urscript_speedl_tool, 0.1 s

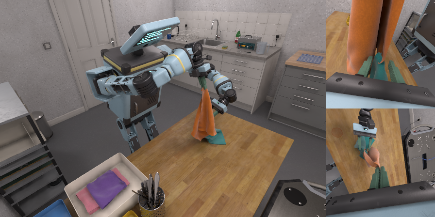R 205 434 876, 31 94 -14, 66 -32 -67, 2. L 256 676 944, -80 45 -40, -45 -1 89, 46. Base. Camera 1651, -2 54 84, 100 4 0

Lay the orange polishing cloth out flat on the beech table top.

speedl(in_tool([0.000, 0.000, 0.000, 0.00, 0.00, 0.00]), a=5) # right
rq_move(255) # right
speedl(in_tool([-0.020, 0.007, -0.044, 0.27, -0.34, -0.17]), a=5) # left
rq_move(149) # left
set_base([0.000, 0.000, 0.00])
